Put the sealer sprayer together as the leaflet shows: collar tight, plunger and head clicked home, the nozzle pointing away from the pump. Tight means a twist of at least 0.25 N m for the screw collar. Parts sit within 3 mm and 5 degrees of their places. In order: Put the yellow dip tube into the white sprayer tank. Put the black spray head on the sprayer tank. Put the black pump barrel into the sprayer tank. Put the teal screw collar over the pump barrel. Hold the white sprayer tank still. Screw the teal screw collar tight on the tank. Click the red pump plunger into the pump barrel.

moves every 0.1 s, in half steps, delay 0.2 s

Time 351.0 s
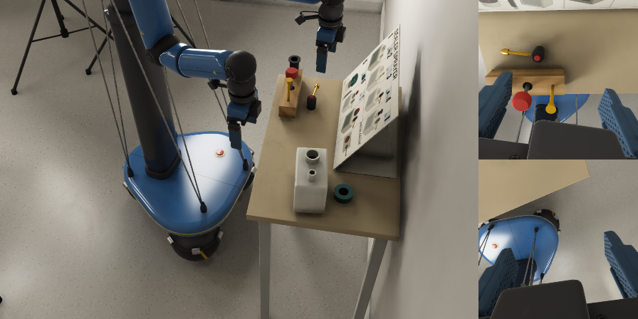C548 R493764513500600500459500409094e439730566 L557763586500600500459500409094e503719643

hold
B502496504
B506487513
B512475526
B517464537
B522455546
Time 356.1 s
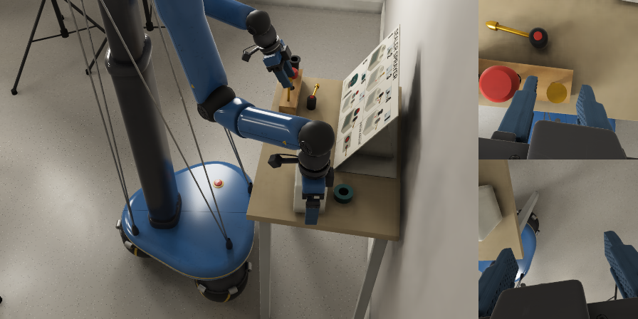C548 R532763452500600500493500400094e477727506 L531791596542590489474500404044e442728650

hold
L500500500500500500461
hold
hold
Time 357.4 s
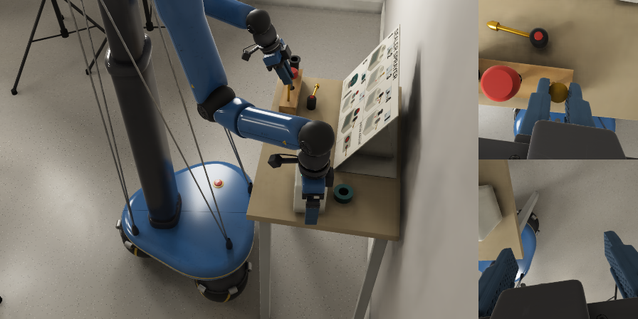C548 R532763452500600500493500400094e477727506 L531787596542590489474500404020e442728650

L498432479500518500500
L500444460500532500500
L501460437500536500500
L502472421500536500500
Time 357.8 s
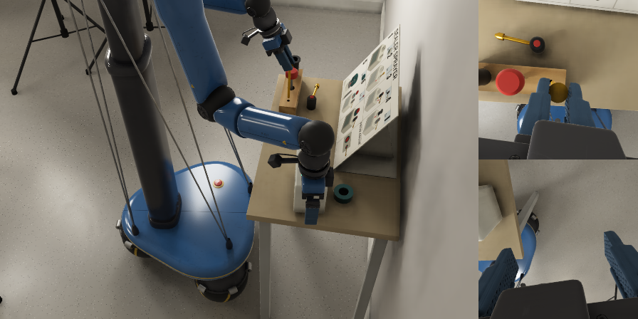C548 R531763452501600500493500400094e477727506 L531772593541590484464500407020e444729649

L500478414500538500500
L498478415500538500500
L496478415499536502500
L496476413499536502500
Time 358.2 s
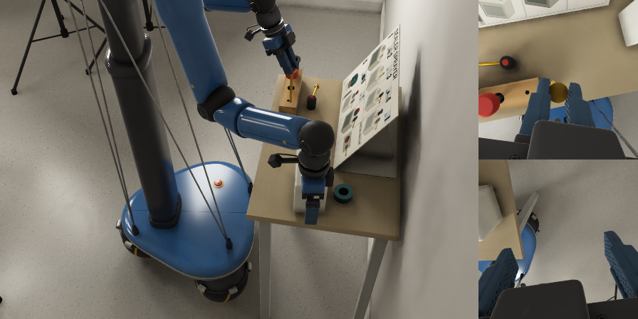C548 R532763452500600500493500400094e477727506 L531765574534590473436501423020e454731643

L498476413500536500500
L498476415498538499500
L500474416497538501500
L501474416499536502500
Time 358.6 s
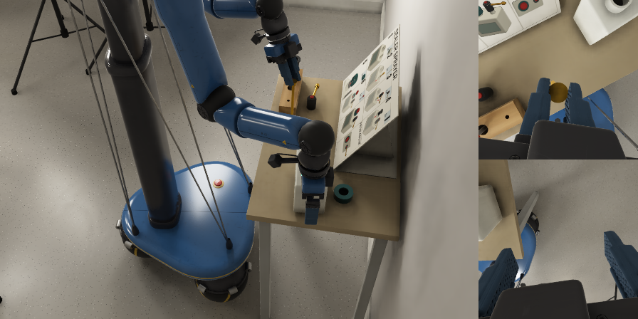C548 R532763452500600500493500400094e477727506 L530761557526590465420501441020e465732633

L501474416500536500500
L499476418500536500500
L498476420500536500500
L498478422500536500500
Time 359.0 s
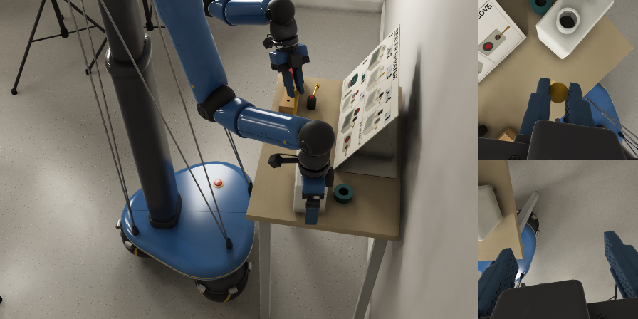C548 R532763452500600500493500400094e477727506 L531755538515590459406500466020e476730619

L497480424498534499500
L497482430498532499500
L498484447500524500500
L497488463500516500500
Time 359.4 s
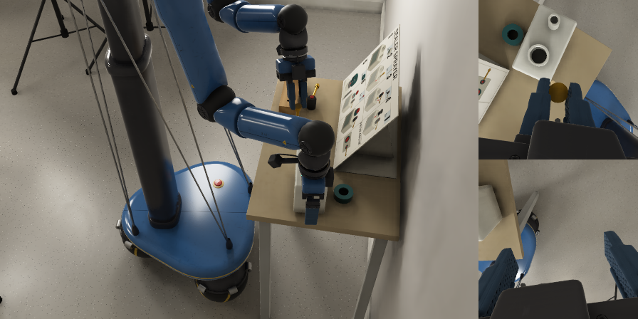C548 R532763452500600500493500400094e477727506 L530751521504590457400500492020e484724606

L498494480
hold
hold
hold
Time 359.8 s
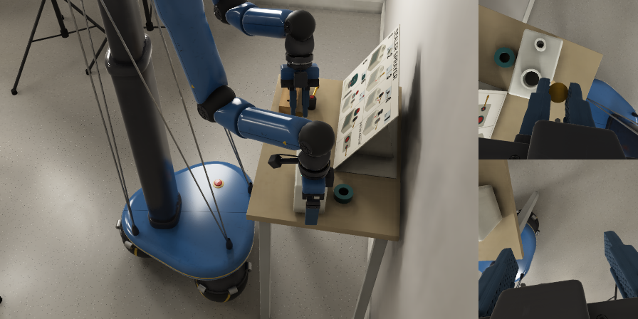C548 R532763452500600500493500400094e477727506 L530749514499590457400500502020e487722601

hold
hold
L502500501
hold
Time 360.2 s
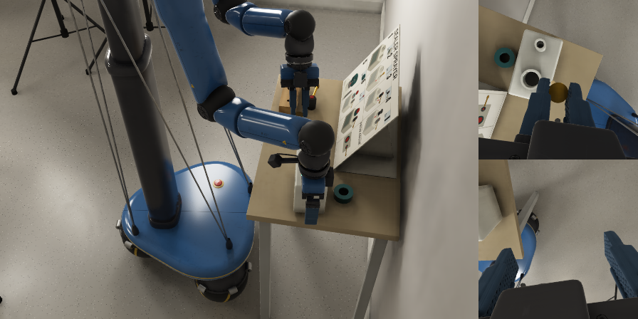C548 R532763452500600500493500400094e477727506 L530749514499590456400500502020e487722601

L502498501
hold
hold
L509500478
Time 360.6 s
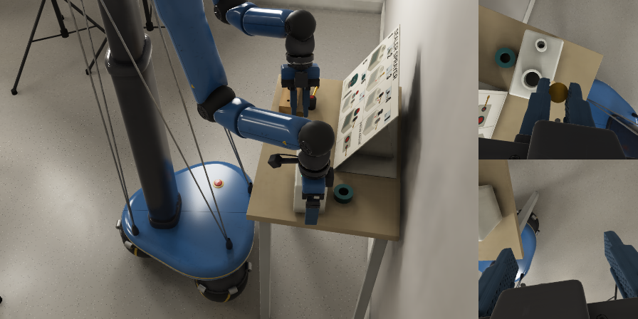C548 R532763452500600500493500400094e477727506 L530749514499590456400500502020e487722601

L521500454
L530498438500502500500
L535502431
L527510441
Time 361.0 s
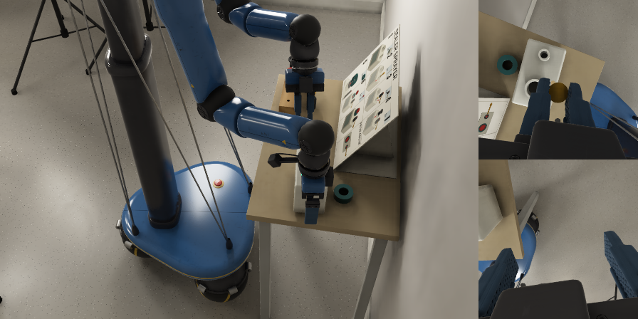C548 R532763452501600500493500400094e477727506 L534749506499590457400500503020e491717594

L517520461
L508532482
L501544496
L499566502
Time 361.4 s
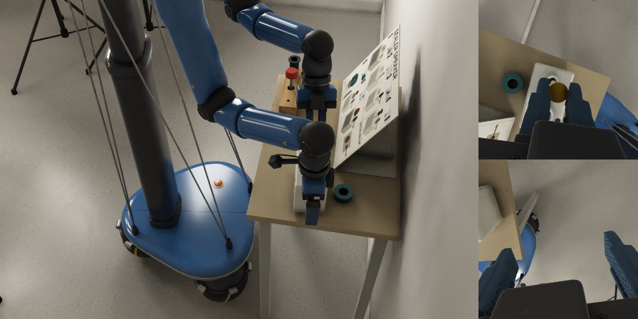C548 R532763452500600500493500400094e477727506 L539754496499590457400500503020e495711587

L499584502
L500592500
L499588497
L500570500
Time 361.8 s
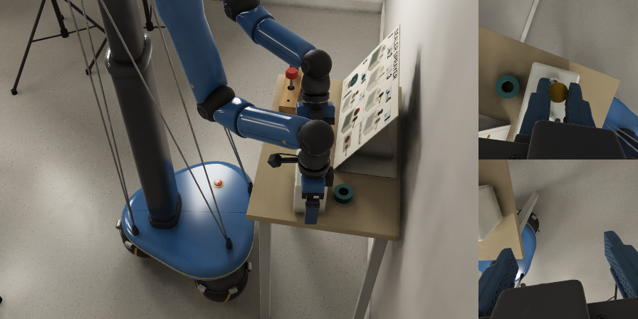C548 R532763452500600500493500400094e477727506 L539771496499590456400500503020e495712587

L499548502
L499524502
hold
hold
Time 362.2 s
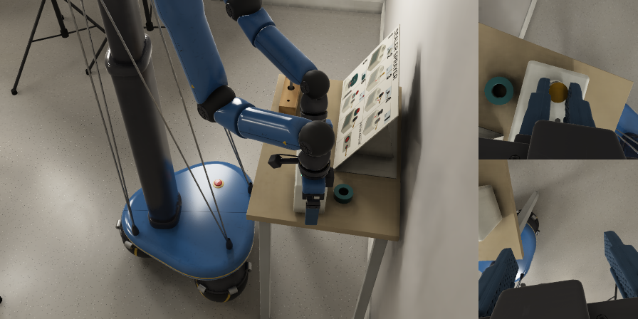C548 R532763452500600500493500400094e477727506 L539782496499590456400500503020e496710586

hold
L500502500
L500504500
L500506500
L500506500
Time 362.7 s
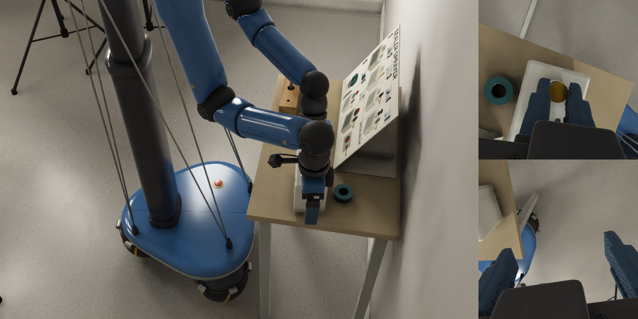C548 R532763452500600500493500400094e477727506 L539783496499590456400500503020e496710586

L500508500
L500508500
hold
L500508500
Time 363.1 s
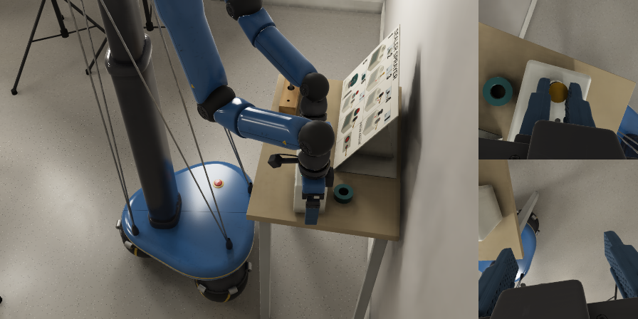C548 R532763452501600500493500400094e477727506 L539784496499590456400500503020e496709585

hold
hold
hold
L497498501500500500515
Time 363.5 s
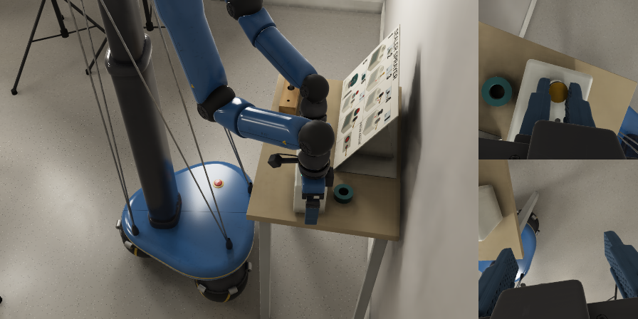C548 R532763452500600500493500400094e477727506 L539785496499590456400500503020e497709585

hold
hold
hold
hold
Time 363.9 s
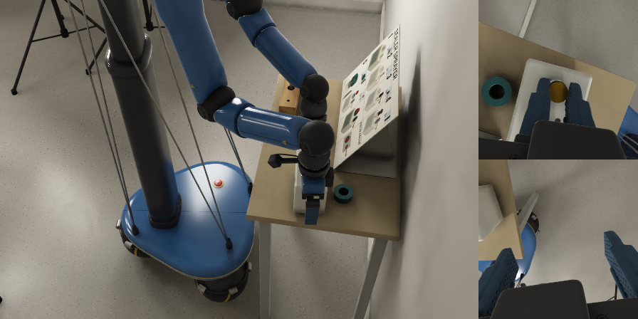C548 R532763452500600500493500400094e477727506 L539785496499590456400500503020e497709585

hold
R501500504500498500460 L500496500
R503504524499494497460 L501478503
R506510548500486494460 L500460513502500501528
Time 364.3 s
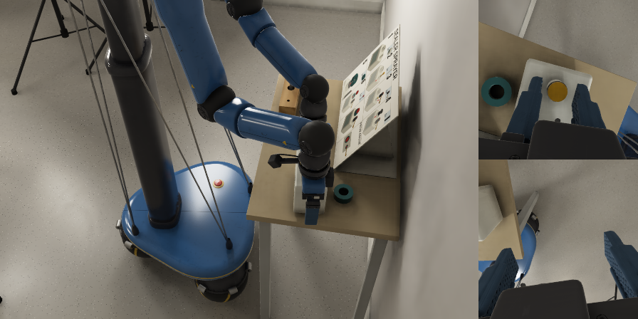C548 R532763452500600500494500400094e477727506 L539785496499590456400500503035e497709585

R511516577501478490460 L499462548504500501500
R515522597500472487474 L500476584506500500500
R516526608502468486500 L500494605508500501500
R516526608502468486500 L499506609508500501500
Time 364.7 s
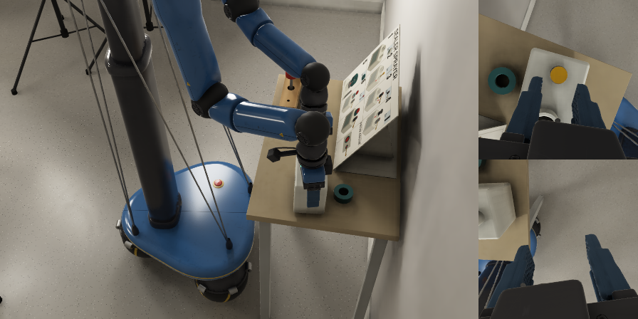C548 R534767467507600500509500400054e470730516 L539778505499591459400500503035e493717594

R517526604505468485500 L499512609506500500500
R517526604505468485500 L499510609506500500500
R517528604506468487500 L500512607508500501500
R516528608506468487500 L498514606508500501500
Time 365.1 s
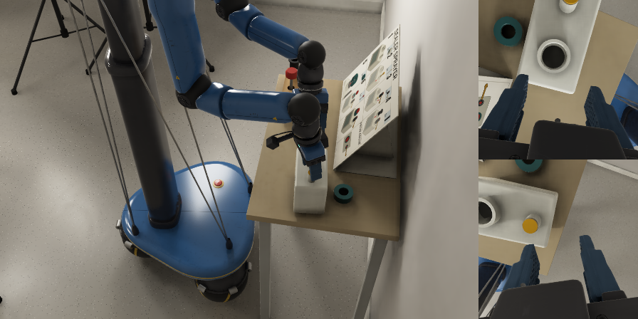C548 R538773491517598506533500406045e459732525 L539779530499593464400500503063e486726610

R517526606509468486500 L497512608508500501500
R517524604509468486500 L497508608508500501500
R519526607510468488500 L498510606508500501500
R519526607510468488500 L498512606508500501500
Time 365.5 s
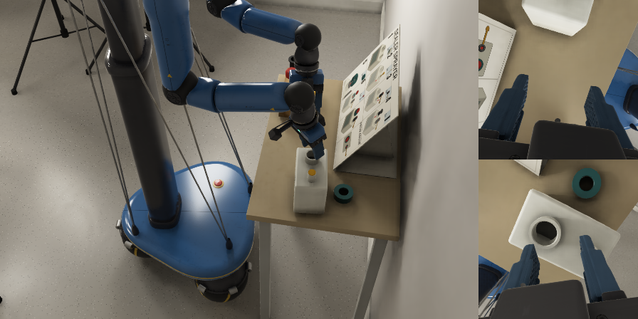C548 R541779515524596516556500417045e452732529 L538781553499595469400500502063e478730623

R517528606510468488500 L500512607509500499500
R517526606512468489500 L501510608509500499500
R516524608513468492500 L501510608508500501500
R513524609513468492500 L501510608508500501500
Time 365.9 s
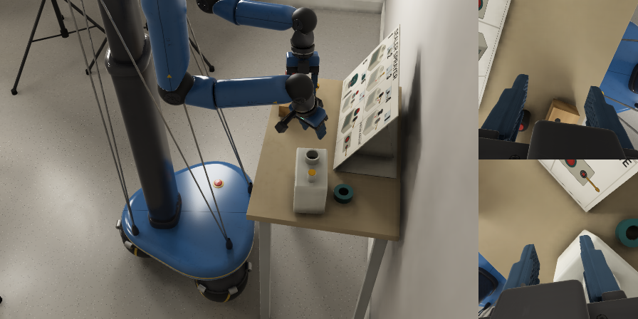C548 R545785538526592529574500433045e450732528 L538783577499597474400500502063e469732631

R513524609513468492500 L503512608508500501500
R513522609513468492500 L503514610508500501500
R514522607513468492500 L502514612509500499500
R515522605514468494500 L500516611509500499500
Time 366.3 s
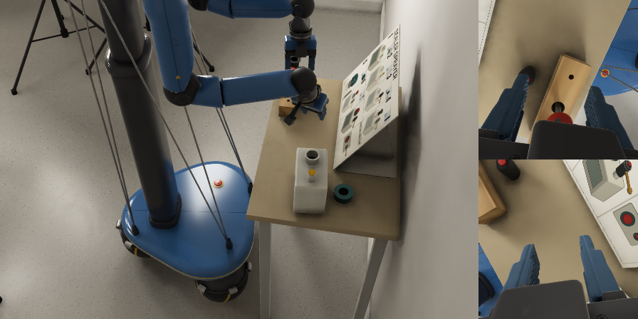C548 R548790563522588543588500453045e456732527 L538785600499598479400499502063e462732635

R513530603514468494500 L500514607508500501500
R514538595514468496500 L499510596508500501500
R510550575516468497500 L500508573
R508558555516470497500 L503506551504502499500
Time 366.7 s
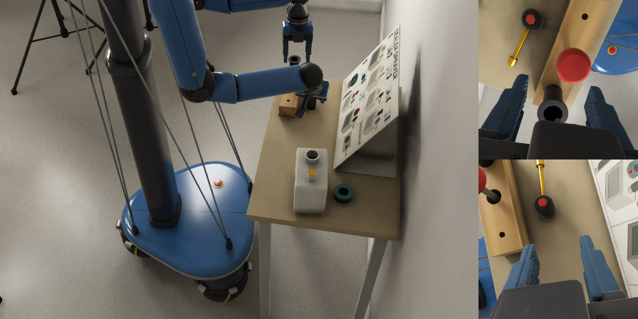C548 R550797585514582556597500476045e467731531 L538788623499599484400500502063e459732635

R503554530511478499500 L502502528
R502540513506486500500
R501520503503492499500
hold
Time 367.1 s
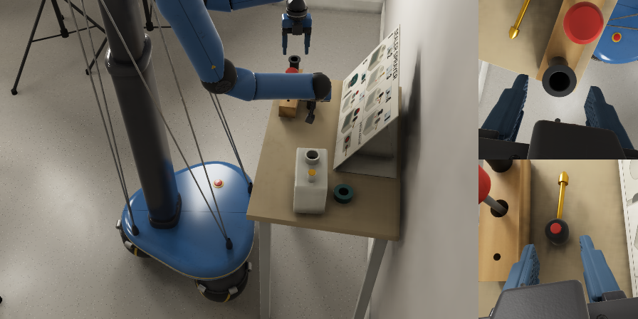C548 R551809593503577564600500494045e480728535 L538789630499599486400500503063e459732635

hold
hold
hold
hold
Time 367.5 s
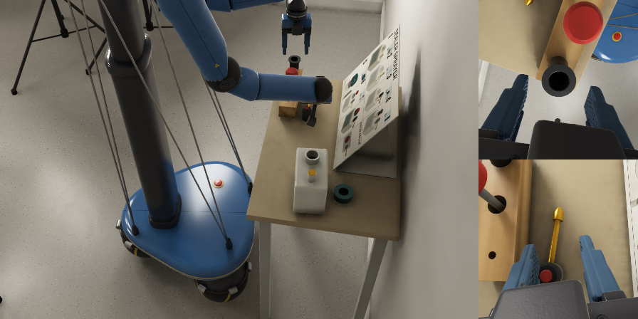C548 R551809593503577564600500495045e481728535 L538789630499599486400500503063e459732635

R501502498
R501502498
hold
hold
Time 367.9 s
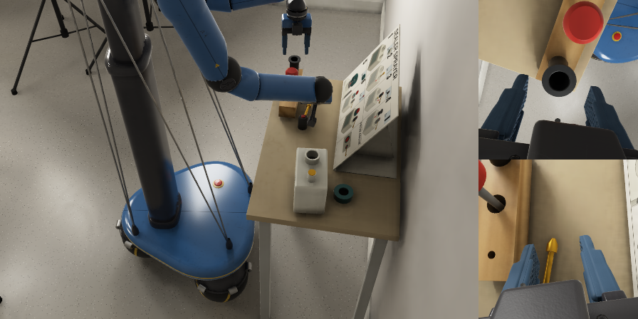C548 R551810593503577564600500495045e481728535 L538789630499599486400500503063e459732635

R500492500496500501500 L500500500
R499484497487500500500
R495480490479498502500
R490480484472498502500
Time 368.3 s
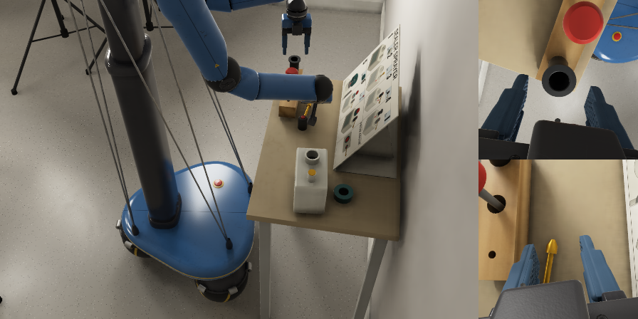C548 R551807592503581559600500495045e479728535 L538789630499599486400500503063e459732635

R485488474470498501500
R477498466468498502500
R475504459468500502500
R476506457468500500500
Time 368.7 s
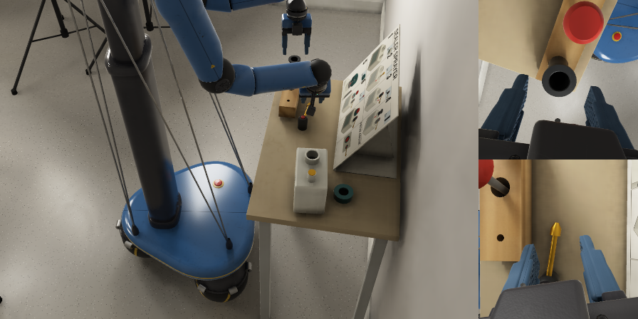C548 R547805586501592539600500496045e475730535 L538789630499599486400500503063e459732635

R475508459470498501500
R480504464474498502500
R485504474480498502500
R488502484487498500500
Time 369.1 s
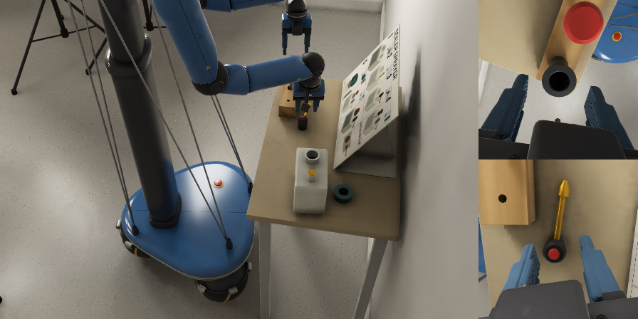C548 R543806578500598520600500497045e471730535 L538789630499599486400500503063e459732635

R494502492494500500500
hold
hold
hold
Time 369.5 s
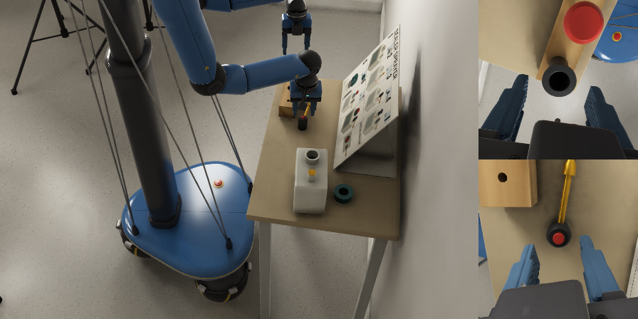C548 R541807576500599514600500497045e471730535 L538789630499599486400500503063e459732635

R499518502
R501536504
R501544504
R499546504
R499542504
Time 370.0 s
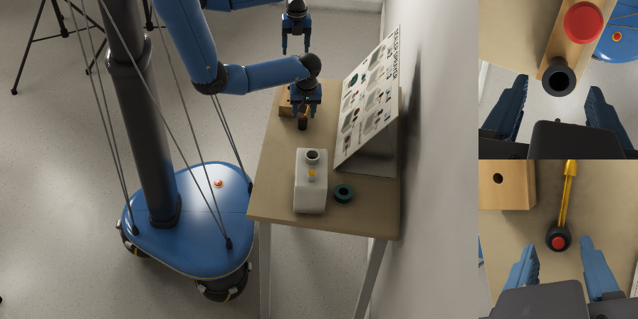C548 R541814577500599514600501497045e473730536 L538789630499599486400500503063e459732635

R499532504
R499516502
hold
hold
